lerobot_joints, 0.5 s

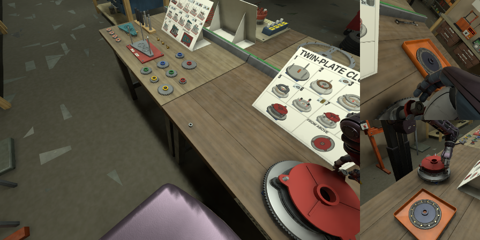R joints 107 15 -137 79 89 -79 137, 566 -171 976, -1 0 -100, 22 -98 -1, 27, tips 12 19 104, 20 59 105, 5 59 105, -9 34 55, -18 33 49. Torso joints 721. Base. Head 50 55. Camera 99 54 1431, 37 44 -82, 77 -64 0
{"j1.pos": 106.7, "j2.pos": 15.1, "j3.pos": -137.3, "j4.pos": 79.5, "j5.pos": 89.3, "j6.pos": -78.8, "j7.pos": 137.4, "grip.pos": 34, "thumb_x.pos": 11.9, "thumb_y.pos": 19.5, "thumb_z.pos": 103.9, "index_x.pos": 19.9, "index_y.pos": 59.0, "index_z.pos": 104.8, "middle_x.pos": 5.3, "middle_y.pos": 59.3, "middle_z.pos": 104.7, "ring_x.pos": -8.7, "ring_y.pos": 34.1, "ring_z.pos": 55.3, "little_x.pos": -18.4, "little_y.pos": 33.4, "little_z.pos": 49.2, "t1.pos": 720.7, "forward.pos": 0.0, "left.pos": 0.0, "turn_left.pos": 0.0, "pan.pos": 50.0, "tilt.pos": 54.9}

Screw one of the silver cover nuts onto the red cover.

{"j1.pos": 105.1, "j2.pos": 38.0, "j3.pos": -127.2, "j4.pos": 101.7, "j5.pos": 55.2, "j6.pos": -58.4, "j7.pos": 97.4, "grip.pos": 33, "thumb_x.pos": 12.0, "thumb_y.pos": 19.4, "thumb_z.pos": 103.9, "index_x.pos": 19.9, "index_y.pos": 58.7, "index_z.pos": 104.7, "middle_x.pos": 4.8, "middle_y.pos": 60.1, "middle_z.pos": 104.7, "ring_x.pos": -8.7, "ring_y.pos": 34.0, "ring_z.pos": 54.9, "little_x.pos": -18.3, "little_y.pos": 33.5, "little_z.pos": 49.1, "t1.pos": 719.4, "forward.pos": 0.0, "left.pos": -0.1, "turn_left.pos": 0.0, "pan.pos": 49.9, "tilt.pos": 54.9}
